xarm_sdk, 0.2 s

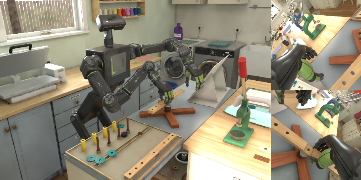R 508 -78 102, 1 2 -100, 100 3 1, 25, tips 15 27 124, 21 68 125, 5 67 125, -12 67 122, -28 65 110. L 601 93 154, 0 0 -100, -94 35 0, 65, tips 15 -7 125, 21 -86 125, 4 -86 126, -12 -87 122, -27 -89 109. Base. Camera 1088 -1209 663, -54 76 -36, 82 57 -2
right.set_servo_cartesian([507.8, -77.7, 101.7, 179.3, -1.1, 91.7])
right.set_gripper_position(225)
right.move_thumb(15.3, 27.5, 123.8)
right.move_index(21.4, 68.3, 125.0)
right.move_middle(4.6, 67.5, 125.3)
right.move_ring(-12.1, 66.7, 121.8)
right.move_little(-28.0, 64.8, 109.5)
left.set_servo_cartesian([600.7, 92.5, 154.3, -180.0, 0.0, -110.3])
left.set_gripper_position(572)
left.move_thumb(15.2, -6.7, 124.6)
left.move_index(21.2, -86.4, 125.5)
left.move_middle(4.1, -86.2, 125.5)
left.move_ring(-12.4, -86.6, 121.6)
left.move_little(-27.4, -89.1, 109.2)
base.move(0.0, 0.0, 0.0)

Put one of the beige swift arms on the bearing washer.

right.set_servo_cartesian([508.4, -77.6, 100.0, 179.2, -1.1, 91.6])
right.set_gripper_position(96)
right.move_thumb(17.8, 66.6, 105.8)
right.move_index(20.3, 46.1, 117.0)
right.move_middle(5.0, 53.3, 119.4)
right.move_ring(-12.1, 60.4, 120.0)
right.move_little(-27.9, 64.7, 109.5)
left.set_servo_cartesian([600.6, 92.4, 154.3, -180.0, 0.1, -110.3])
left.set_gripper_position(575)
left.move_thumb(15.3, -6.2, 124.7)
left.move_index(21.2, -86.9, 125.6)
left.move_middle(4.2, -86.8, 124.9)
left.move_ring(-12.4, -86.8, 121.6)
left.move_little(-28.0, -89.6, 108.9)
